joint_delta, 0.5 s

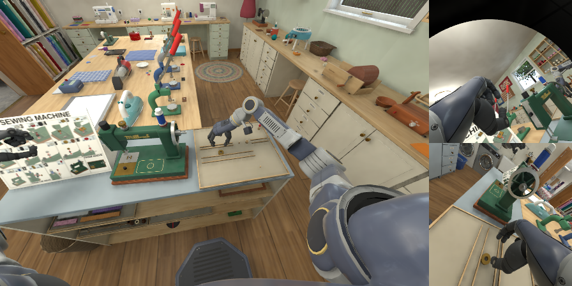R joints 39 61 -68 71 90 -77 -56, 540 -127 92, -3 7 -100, 20 98 6, 40, tips 15 19 125, 24 74 125, 6 74 125, -10 40 66, -21 39 59. L joints 58 74 -27 7 126 -115 -94, 515 485 273, 46 -79 -41, -23 34 -91, 12, tips 17 -28 106, 17 -66 108, 6 -43 74, -10 -40 66, -21 -39 59. Torso joints 646. Base. Head -11 50. Camera 110 -14 623, 63 -13 -77, -20 -98 0

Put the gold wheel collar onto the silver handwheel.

R502460479469461524434500t500500500i500499501m500500500r500500500l500500500 L500501500498500499499500t500500500i500500500m500499499r500500500l500500499 B500500500
